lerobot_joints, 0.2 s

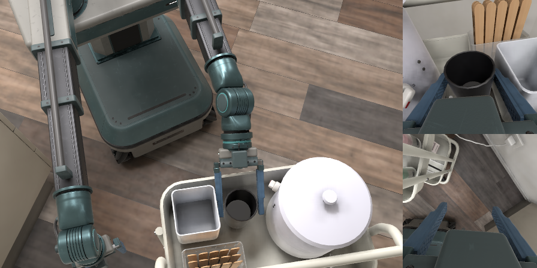R joints 13 119 166 0 -90 -13, 718 -323 655, 0 0 -100, 0 -100 0, 80. L joints -9 51 85 26 -28 -29, 780 2 793, 84 -34 -42, -38 -93 0, 77. Torso joints 405. Camera 919 -165 1707, -34 17 -92, 44 90 0
{"right_j1.pos": 12.9, "right_j2.pos": 118.6, "right_j3.pos": 165.9, "right_j4.pos": 0.0, "right_j5.pos": -90.0, "right_j6.pos": -12.9, "right_grip.pos": 100, "left_j1.pos": -9.2, "left_j2.pos": 50.8, "left_j3.pos": 85.4, "left_j4.pos": 25.7, "left_j5.pos": -27.8, "left_j6.pos": -28.8, "left_grip.pos": 96, "t1.pos": 404.7}

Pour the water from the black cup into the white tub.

{"right_j1.pos": 12.9, "right_j2.pos": 118.6, "right_j3.pos": 165.9, "right_j4.pos": 0.0, "right_j5.pos": -90.0, "right_j6.pos": -12.9, "right_grip.pos": 100, "left_j1.pos": -9.2, "left_j2.pos": 50.7, "left_j3.pos": 85.3, "left_j4.pos": 25.7, "left_j5.pos": -27.8, "left_j6.pos": -28.9, "left_grip.pos": 89, "t1.pos": 404.7}
